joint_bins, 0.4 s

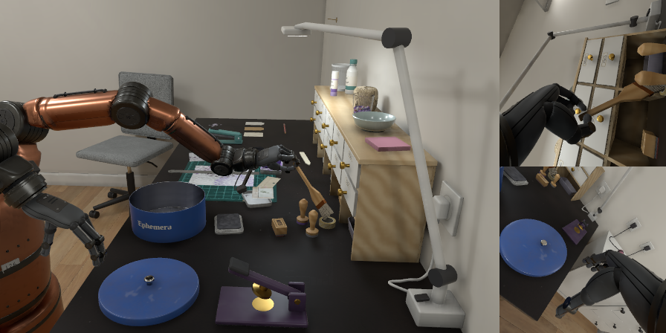R joints -12 54 17 73 -33 30 -3, 600 89 904, 0 0 -100, 73 68 0, 81, tips 13 -10 103, 18 89 104, 3 90 105, -11 90 102. L joints 33 62 -43 65 -10 -62 -2, 543 729 885, 55 75 -37, -65 10 -75, 4, tips 14 -26 91, 15 -47 92, 5 -38 52, -9 -36 47. Torso joints 16. Camera 1243 -95 1291, -69 63 -35, 67 74 1

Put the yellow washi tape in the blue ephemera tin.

128 128 128 128 128 128 128 255 128 128 128 128 128 128 128 128 128 128 128 128 122 114 121 151 124 133 124 1 128 128 128 128 128 128 128 128 128 128 128 128 128
